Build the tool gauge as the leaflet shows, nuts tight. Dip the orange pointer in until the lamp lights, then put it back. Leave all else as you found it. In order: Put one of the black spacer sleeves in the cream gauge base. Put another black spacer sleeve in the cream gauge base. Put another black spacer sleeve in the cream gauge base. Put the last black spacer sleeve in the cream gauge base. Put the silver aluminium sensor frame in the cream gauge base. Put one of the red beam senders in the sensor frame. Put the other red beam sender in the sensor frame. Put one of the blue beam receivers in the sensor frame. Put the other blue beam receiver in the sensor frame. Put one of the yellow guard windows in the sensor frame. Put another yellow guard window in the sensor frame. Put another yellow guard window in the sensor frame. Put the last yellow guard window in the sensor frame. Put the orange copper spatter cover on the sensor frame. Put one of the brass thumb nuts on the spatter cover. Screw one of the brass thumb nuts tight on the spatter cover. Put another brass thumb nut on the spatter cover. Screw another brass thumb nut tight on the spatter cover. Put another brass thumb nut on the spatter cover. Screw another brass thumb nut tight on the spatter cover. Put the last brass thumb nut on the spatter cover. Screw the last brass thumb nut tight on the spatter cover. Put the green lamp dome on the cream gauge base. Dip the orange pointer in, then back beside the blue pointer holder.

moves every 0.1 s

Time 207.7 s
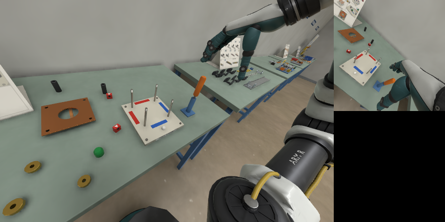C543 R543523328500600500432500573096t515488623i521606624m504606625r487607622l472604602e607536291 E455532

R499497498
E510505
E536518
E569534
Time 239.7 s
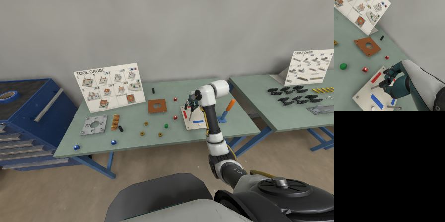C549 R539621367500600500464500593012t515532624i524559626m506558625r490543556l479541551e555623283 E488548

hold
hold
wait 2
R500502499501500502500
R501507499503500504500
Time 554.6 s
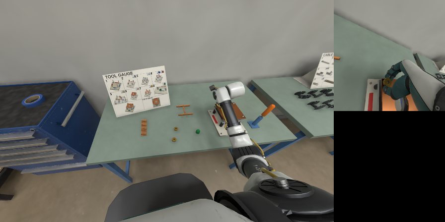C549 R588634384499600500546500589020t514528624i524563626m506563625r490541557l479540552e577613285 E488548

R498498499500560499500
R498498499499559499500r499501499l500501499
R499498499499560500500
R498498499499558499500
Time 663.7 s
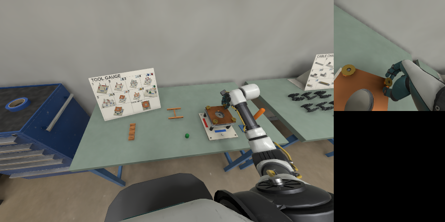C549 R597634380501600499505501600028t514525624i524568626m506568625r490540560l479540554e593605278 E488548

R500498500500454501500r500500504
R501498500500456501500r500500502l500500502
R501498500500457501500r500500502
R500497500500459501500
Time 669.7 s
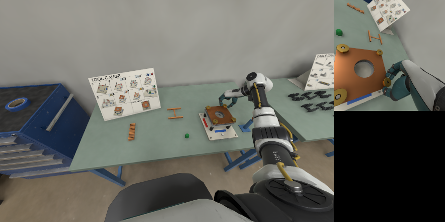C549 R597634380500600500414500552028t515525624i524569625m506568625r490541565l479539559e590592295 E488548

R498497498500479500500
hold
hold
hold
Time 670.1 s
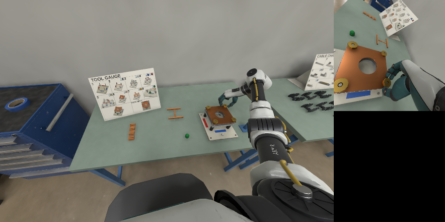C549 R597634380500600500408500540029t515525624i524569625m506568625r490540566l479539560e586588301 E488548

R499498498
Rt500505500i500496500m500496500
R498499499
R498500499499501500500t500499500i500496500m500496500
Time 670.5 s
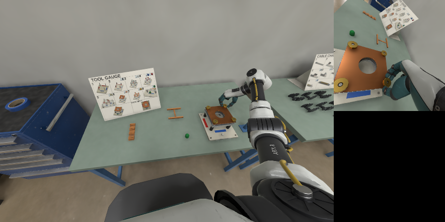C549 R597634380500600500409500540024t515526625i524565625m506565625r490540566l479539560e586588302 E488548

R498500499500502500500i500496500m500495500
R498499498500502500500i500496500
R499498498500503500500t500501500i500496500m500495500
R500498498500506500500t500506499i499499500m500499499
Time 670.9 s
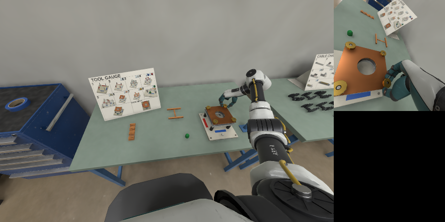C549 R597634380500600500410500544023t515523625i524562625m506561626r490540566l479539560e586588301 E488548

R501498498500517500500t501515497i499497499m500496498r500500498l500500498
R500498497500529499500t502521494i498493497m500493496r500500497l501500497
R499498497501535500500t503520494i499491496m500492496r500500497
R498498498501539500500t503520495i498489497m499489496r500500497l501501497
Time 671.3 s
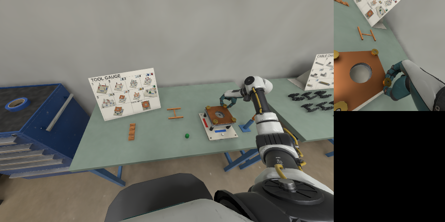C549 R597634380501600499434501575020t514528624i524563625m506562625r490540563l479539557e593595289 E488548

R498498498501543500500i498489497r500500497
R497498498500545500500t504519495r500500497l500500498
R498498499500546500500t504519494r500500497l500500498
R498498499501547500500
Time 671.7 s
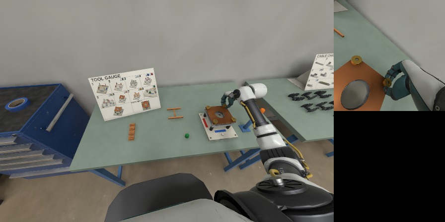C549 R597634380500600499492501600019t513528624i523562625m505562626r490540559l479540554e596601278 E488548

R498498499501551500500t505519494m500489495r500501498l500501498
R498498499500556500500
R498498499500558499500
R497498499500560499500r499501499l500501499
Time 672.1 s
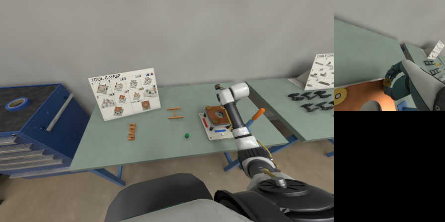C549 R597634380500600500563500577019t514528624i524563625m505561625r490541557l479541552e581612283 E488548

R497498499499560499500
R497498500499560500500
R497498500499558499500r500501499
R497498500499555499500
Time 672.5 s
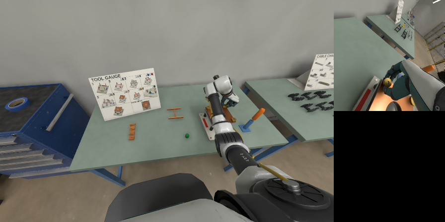C549 R598634380500600500600500506019t514528624i523563625m505561625r490542556l478542551e562609299 E488548

R497498500499543499500
R497497500499524500500
hold
hold
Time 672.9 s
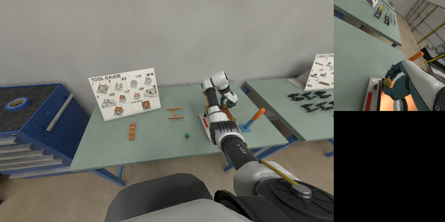C549 R598634380500600500597500476019t514528624i523562625m505562625r490542556l478542551e556601308 E488548

hold
R497497500500497500500t503511497i499494498m500494497
R497496500500491500500t500501500i500499500m500499500
R497496500500474500500t500498500i500502500m500502500
R498497500500457500500t500496500i500503500m500503500
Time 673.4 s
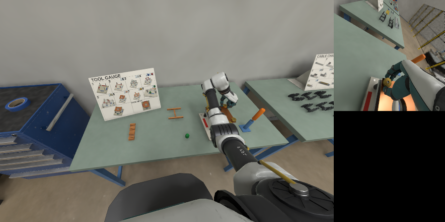C549 R598634380500600500600500491023t514527624i524565626m505564626r490542556l478542551e557604304 E488548

R498497499499445500500t500496500i500503500m500503500
R498497499499442500500t500499500i500502500
R499498499500441500500m500500499
R499498499500441501500
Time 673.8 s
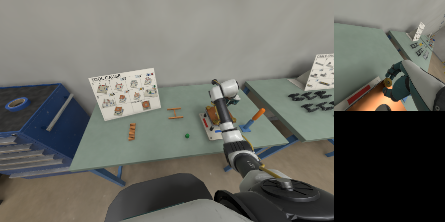C549 R597634380501600499577500564028t514524624i524567626m505567626r490542556l478542551e572613288 E488548

R499498498500441501500i500501500m500502500r500499502l500499501
R499497498500441501500t501500500m501502500r500499504
R499498499500445501500t501501500r500499503l501498505
R499497499500450501500r500499506l500500504
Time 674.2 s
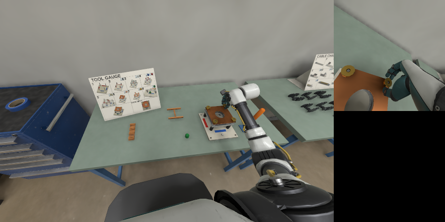C549 R597634380501600499506501600029t514524624i524568626m506568625r490541559l478540553e593605278 E488548

R500498500500454501500l500499503
R500497500500456501500r500499504l500500502
R501498500500456501500r500500502
R501497500500459501500r500500502l501500502
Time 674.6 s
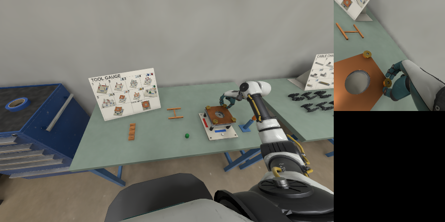C549 R597634380501600499445501584028t515525624i524568626m506568625r490540565l478540557e596597284 E488548

R499498499500463501500
R498498499500466500500
R499498499500468500500l500500501
R498497498500478500500
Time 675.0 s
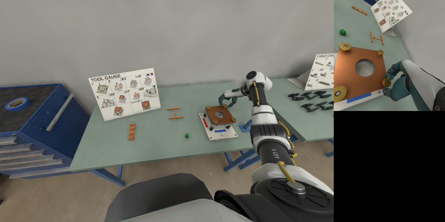C549 R597634380500600500412500548028t515525624i524568626m506568625r490540566l479539559e587589299 E488548

hold
hold
hold
hold
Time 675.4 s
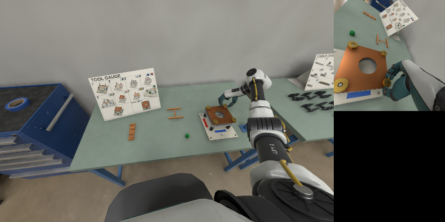C549 R597634380500600500408500540029t515525624i524568626m506568625r490540566l478539559e585587302 E488548

Rt500505500i500494500m500496500
R498499499501501500500m500495500
R498499499501502500500t501500500i500493499m500495500
R498499498500503500500i500498499m500495500
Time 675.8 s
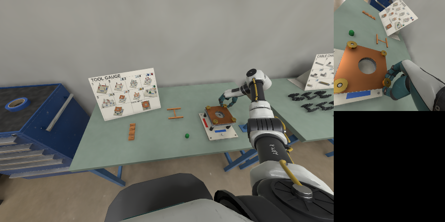C549 R597634380500600500409500541023t515525625i524563626m506564625r490540566l478539559e586588301 E488548

R499499498500503500500m500495500
R500498498500505500500t500503500i500499500m500500499
R500498498500517500500t500511498i499495499m500498498r500500499l500500499
R500499498500529500500t501517496i499492498m500495497r500500497l501500497
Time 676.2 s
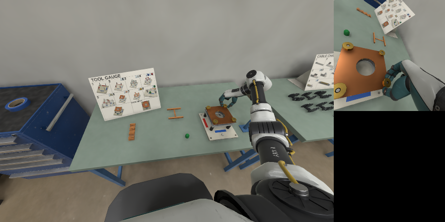C549 R597634380500600500414501552022t515525625i524563626m506562625r490540566l478539559e589591297 E488548

R499498497501535500500t502518495i498491497m500493497
R499498498501539500500t503518495i498490497m499492497r500500497l501501497
R498498498500541500500t504519494i498489496m499491496r500500497
R498498498501543501500r500500497l500500498
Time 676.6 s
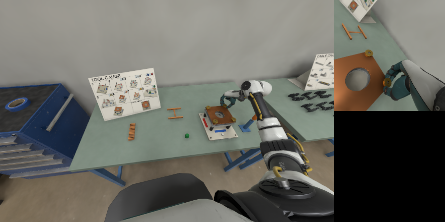C549 R597634380501600500446501584020t513528624i524562625m506562625r490540562l479540556e596598282 E488548

R498498499501545500500r500500497l500500498
R498498499500545500500m500491497r500500497l500500498
R497498499500548500500
R498498499500554500500t505518495r500501498l500501498
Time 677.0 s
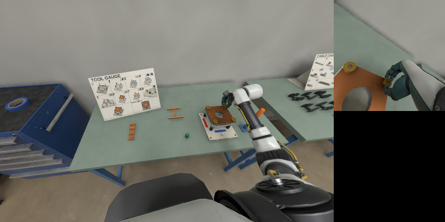C549 R597634380500600500514500599019t513528624i524562625m506562625r490540559l479540553e592606278 E488548

R498498499500558500500
R498498499500560499500
R497498499499559499500t506518494r499501499l500501499
R497498499499560499500
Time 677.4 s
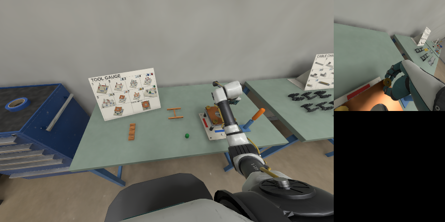C549 R598634380499600501582500558019t514528624i524562625m506562625r490541557l478542551e571613289 E488548

R497498500499558500500
R497498500499555500500i497488496r500502499
R497498500499547500500
R497497500499528499500
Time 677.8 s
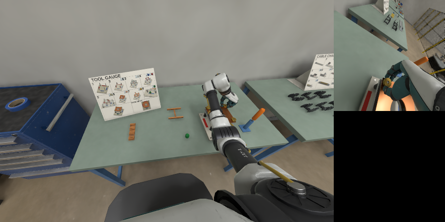C549 R598635380500600501599501485019t515528624i524562625m506562625r490543556l478542551e557603305 E488548

hold
R497497500500502500500
hold
hold
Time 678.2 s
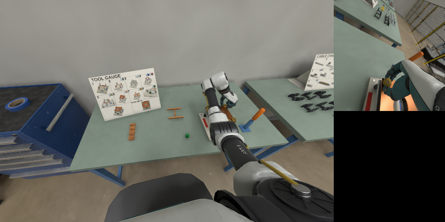C549 R598634380501600501597500476019t515528624i523563625m506562625r490543556l478542551e556601308 E488548

R497497500499496500500t504517496i499489497m500492497
R497496500499491500500t502507499i499495499m500496499
R497496500500474501500t500499500i499500500m500501500
R498497501500457501500t499497500i499502500m500502500
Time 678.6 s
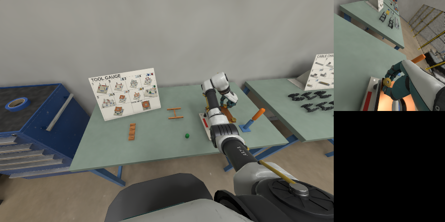C549 R598634380500600500600500491021t515527624i523564626m505563626r490543556l478542551e558605304 E488548

R498497500500446500500t500497499i500502499m500503499
R498497499500442500500
R498497498500441500500t500500499i500501500
R499497498500440500500t500501500
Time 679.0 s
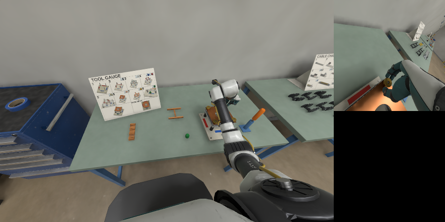C549 R597634380500600500577500564027t515525623i523566625m505566625r490543556l478542551e573613288 E488548

R499498499500440500500
R499498499500440501500
R499498499500445501500
R499497499500451501500
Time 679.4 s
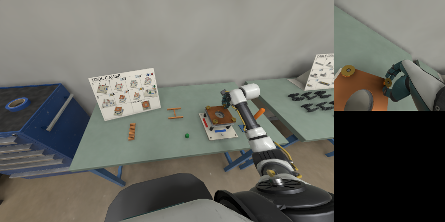C549 R597634380501600499505501600026t515526623i523566626m505566625r490543556l478542551e593605278 E488548

R500498499500454501500
R500497500500455501500
R501498500500456501500
R500498500500459501500
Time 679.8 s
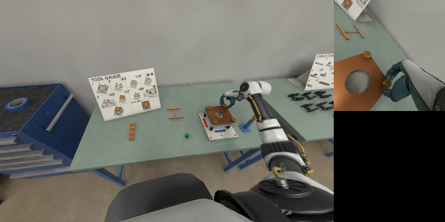C549 R597634380501600499445501583026t515525623i523566626m505566625r490543556l478542551e596597284 E488548

R499498499500462501500
R499498499501465500500
R499497499501468500500
R498497498500479500500
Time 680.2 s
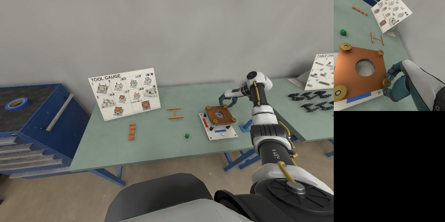C549 R597634380500600500412500547026t515525623i523567626m505566625r490543556l478542551e588590299 E488548

R497497498
hold
hold
R499499498500501499500t500499501i501494500m501497501r500497510l501497509
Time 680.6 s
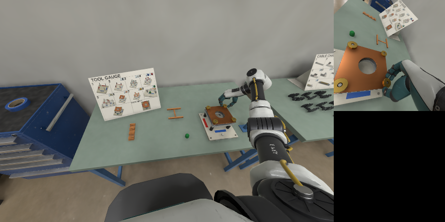C549 R597634380500600500408500540027t515525624i523566626m505566625r490543556l478542551e585587302 E488548

R499500498
R499499498500502499500i500494500m501496501
Rt500499500i500499500m500495500
R500498497500503500500m500494500
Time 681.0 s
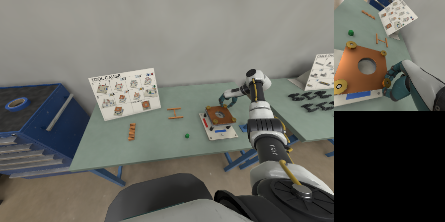C549 R597634380501600500409501542024t515523625i524562626m507562626r490540566l479539560e586588301 E488548

R500498497500506500500t500505500i499496499m500497499
R501498497500518499500t501512498i499492498m500495497r500500498l500500498
R501499497500530499500t502518495i498489496m499492495r500500497
R501498497501537500500t502520494i498488496m499489495r500500497l501500497
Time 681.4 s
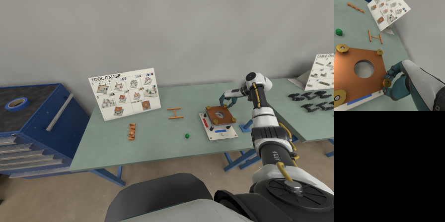C549 R597634380501600499421502561020t515526624i524561626m507562626r490540564l479539558e591593293 E488548

R500498497501540500500r500500497
R499498498501542500500i497487496r500500497l501501497
R499498498501544500500r500500497
R499498498501545500500t504518495r500500497l500500498
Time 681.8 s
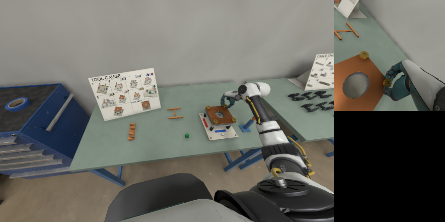C549 R597634380501600500467501594019t514527624i524561626m506562626r490540560l479540555e597599279 E488548

R499498498501546500500r500501497l500500498
R499498498500549500500
R498498498500555500500
R498498498500559500500r500501498l500501498
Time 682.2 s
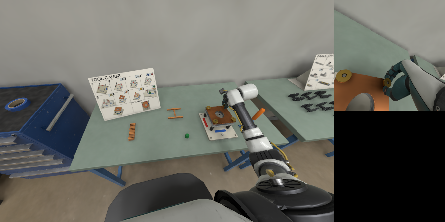C549 R597634380500600500535500594019t514527624i524561626m506561626r490541558l479540553e587609280 E488548

R498498497500560499500
R498498498500560499500
R498498498500560499500r499502499l500501499
R497498498500558500500
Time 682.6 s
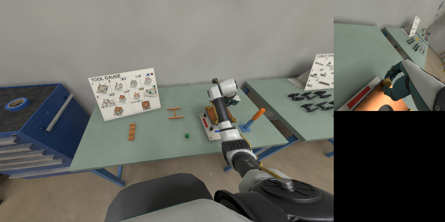C549 R598634380500600500593500537019t515527624i524561626m506561626r490542556l478541551e566612294 E488548

R497498498500555500500
R497498498500546499500
R497498499499526499500
hold
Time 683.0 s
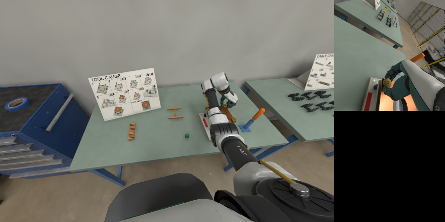C549 R598635380501600500598499480019t515527624i524561626m506561626r490543556l478542550e556601307 E488548

R497498499500502500500
hold
hold
R497497499500497500500t502515496i498488496m500491496
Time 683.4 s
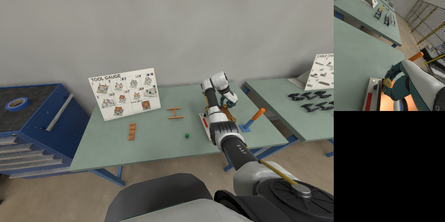C549 R598635380501600500597499476019t515527624i524561626m506561626r490543556l478542550e555601307 E488548

R497496499500491501500t501506499i499495499m500496499
R497497500500474501500t500499500i500501500m500501500
R497497500500458500500t500497500i500502500m500503500
R498497499500448500500t500495499i500504499m500504499
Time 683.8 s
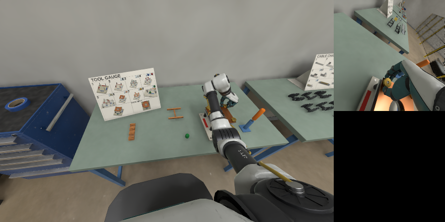C549 R598634380501600500600499508024t515525624i524564627m506564626r490543556l478542550e560608300 E488548

R498497499500444500500t500495500i499508499m500507499r500498504l500499503
R499498499500443500500t500500501i499507499m500506499r500499504
R499498499500443500500t500502501i500503500m500503500r500498507l501498506
R499498499500443501500i500499500m500499500r500500504l501499503
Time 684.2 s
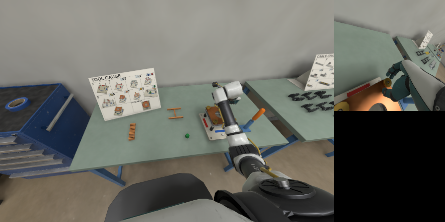C549 R597634380501600499564500577033t515523625i523571626m506571625r490541560l478540554e577613285 E488548

R499497498500444501500r500501503
R499497498500447501500m500499500r500500502l500500502
R499497499500450501500r500500502
R499498500500453501500
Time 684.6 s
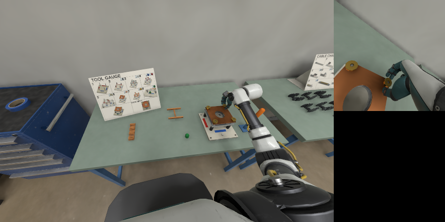C549 R597634380502600499495501600031t515524625i523570626m506569625r490541564l478540558e595603278 E488548

R500498500500454501500r500499501l501500502
R501498500500456501500r500499501
R501497500500456501500
R500498499500457501500r500499501
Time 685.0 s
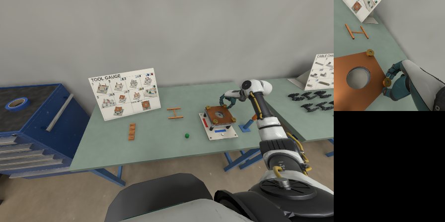C549 R597634380501600500437501578031t515524625i523570626m506569625r490541565l479539559e595596286 E488548

R498497499500464500500
R497497499500479500500
R498498498
hold
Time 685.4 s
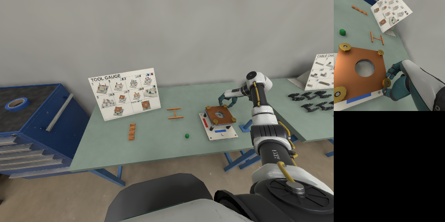C549 R597634380501600500415501552031t515524625i523570626m506569625r490540566l479539560e589591296 E488548

hold
hold
hold
hold
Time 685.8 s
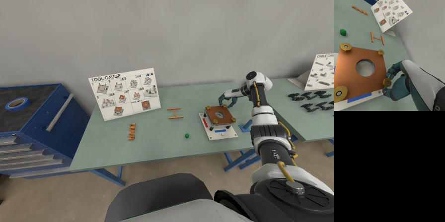C549 R597634380501600500415501552031t515524625i523570626m506569625r490540566l479539560e589591297 E488548

R499497499
R499497499
hold
hold
R499499498500501501500t500506500i500494500m500495500
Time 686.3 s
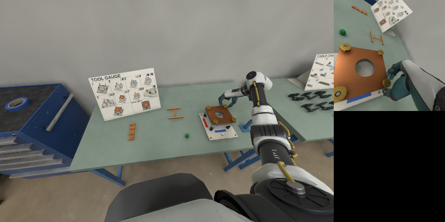C549 R597634380501600500415501552031t515524625i523570626m506569625r490540566l479539560e589591297 E488548

R499500498
R499500498500502500500t500501500i500494500m500495500
R498499498501502500500i500498500m500495500
R498498498501503500500m500495500
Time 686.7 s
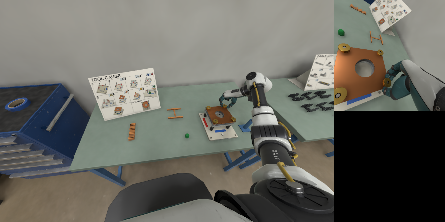C549 R597634380500600500416500554024t515525625i523564626m506563626r490540566l479539560e589592296 E488548

R499498498500506500500t500503499i500498499m500499499
R500499498500520500500t502517496i499491498m500495497r500501499l500500499
R500499498500535500500t504529490i498486495m499489494r500500497l500500497
R499498498500543500500t505535486i498483494m499485493
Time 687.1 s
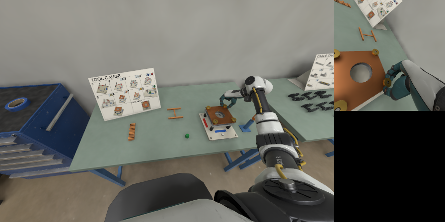C549 R597635380500600500433500574020t514528624i524563626m506562625r490540565l479540558e595595287 E488548

R498498498500544500500t505536484i497481492m499483492r500500497l501500497
R498498499501545500500t505535485r500500497
R498498499501546500500r500500497l501501498
R498498499500547500500t506535485r500500497l500500498
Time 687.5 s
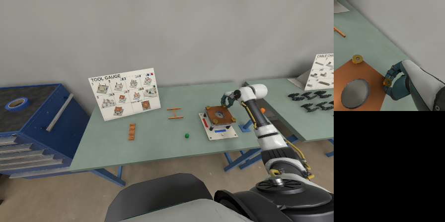C549 R597635380500600500489500599019t513529624i524562625m506562625r490540561l479540555e596602277 E488548

R498498499500550500500
R498498499500551500500r500501497l500500498
R498497499500536499500
R498497499500516499500
